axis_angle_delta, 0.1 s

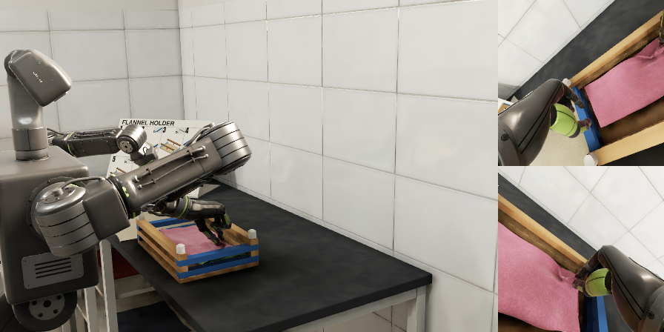R 455 72 67, 37 0 -93, 93 0 37, 0, tips 15 37 125, 17 52 126, 7 44 74, -10 40 66, -21 39 59. L 408 292 102, -9 -1 -100, -100 0 9, 12, tips 15 -28 124, 15 -66 126, 6 -44 74, -10 -40 66, -21 -39 59. Base. Camera -138 -1168 549, 47 85 -21, 87 -49 -3

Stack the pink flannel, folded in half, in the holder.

right position: 0.8 -0.4 -0.2; rotation: -1.00 -0.03 0.00 1.1; thumb: 0.0 1.3 -0.4; index: 0.2 -1.2 -0.4; middle: 0.0 0.0 -0.3; ring: 0.0 0.0 -0.2; little: 0.0 0.0 -0.2
left position: 0.0 0.0 0.0; gripper: 1.2; thumb: 0.0 0.0 0.0; index: 0.0 0.0 0.0; middle: 0.0 0.0 0.0; ring: 0.0 0.0 0.0; little: 0.0 0.0 0.0
